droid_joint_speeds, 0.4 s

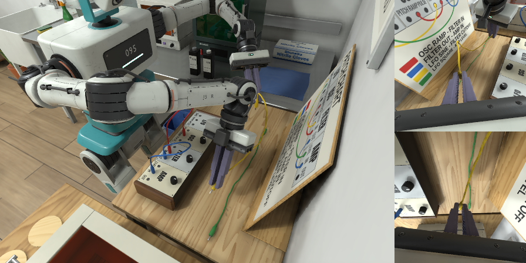R joints 105 9 -115 72 97 -99 -21, 522 -161 94, -1 -49 -87, 98 -17 8, 10. L joints 100 69 -100 117 100 -38 -9, 516 159 162, 46 -61 -64, -80 -60 0, 10. Torso joints 356. Base. Camera 684 -511 657, -38 62 -69, 87 49 -4

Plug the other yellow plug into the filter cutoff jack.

[0.20, 0.32, 0.26, 0.26, 0.09, 0.13, 0.24, 1.00, 0.19, -0.03, -0.03, 0.09, -0.07, -0.07, 0.25, 1.00, 0.004, 0.000, 0.000, 0.000]
